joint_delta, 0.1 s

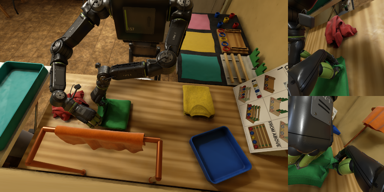R joints 54 43 -59 67 118 -56 -73, 564 -186 68, 11 32 -94, 29 90 34, 1, tips 16 43 122, 19 60 126, 4 58 126, -12 52 122, -28 53 109. L joints 76 -9 -94 71 68 -62 25, 426 -187 67, -13 21 -97, -51 82 24, 0, tips 16 -44 122, 21 -60 126, 4 -58 125, -13 -54 122, -28 -55 110. Torso joints 438. Base. Camera 830 92 812, -51 -5 -86, -10 100 0

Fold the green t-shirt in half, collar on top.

R477489520464525491447499t503524488i500481493m500491495r500500500l500500500 L466477518456480485477500t503478489i500518493m500507497r500500500l500500500 T501 B500500500
